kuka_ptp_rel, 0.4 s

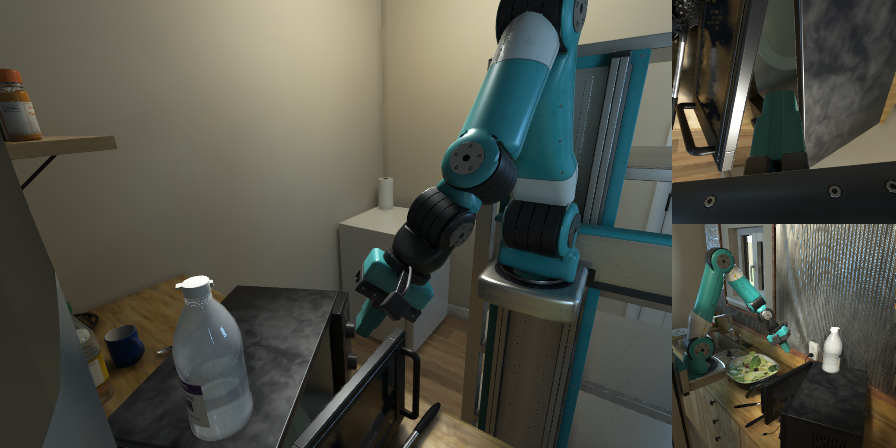R joints 7 14 136 24 5 -50, 588 -252 357, 32 -45 -84, 48 -68 55, 0. Torso joints 941. Camera 932 2 654, -72 -62 -31, -64 77 -6

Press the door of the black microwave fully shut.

PTP_REL {A1 -5.59, A2 13.76, A3 6.17, A4 3.44, A5 -11.96, A6 19.03}
